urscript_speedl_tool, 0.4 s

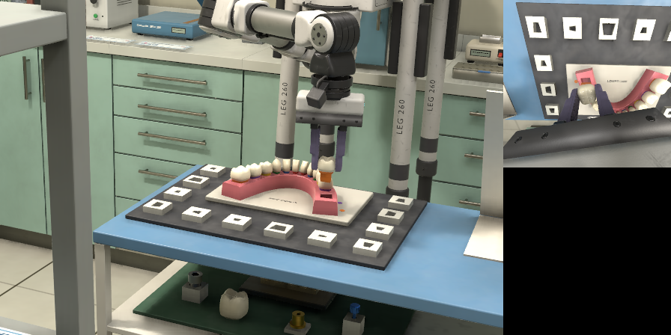R 144 446 1369, 0 100 -1, -99 0 15, 29. Camera 554, 1 32 95, 100 -3 0

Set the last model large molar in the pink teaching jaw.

speedl(in_tool([-0.004, -0.005, -0.002, 0.00, 0.00, -0.11]), a=5)
rq_move(201)
